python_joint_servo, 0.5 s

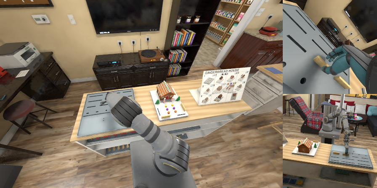R joints -55 47 -25 90 -25 17 64, 537 284 896, 4 0 -100, 100 1 4, 25, tips 13 20 104, 20 58 105, 5 58 105. Torso joints 586. Base. Camera 16 146 1554, 64 -11 -76, -17 -98 0
arm.servo_j([-0.961, 0.820, -0.433, 1.566, -0.432, 0.299, 1.110])
arm.gripper.move(0.025)
arm.move_thumb(0.013, 0.020, 0.104)
arm.move_index(0.020, 0.058, 0.105)
arm.move_middle(0.005, 0.058, 0.105)
torso.move(0.586)
base.move(0.000, 0.000, 0.000)

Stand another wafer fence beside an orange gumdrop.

arm.servo_j([-0.984, 0.864, -0.459, 1.568, -0.431, 0.258, 1.145])
arm.gripper.move(0.010)
arm.move_thumb(0.012, 0.026, 0.104)
arm.move_index(0.020, 0.050, 0.105)
arm.move_middle(0.005, 0.046, 0.105)
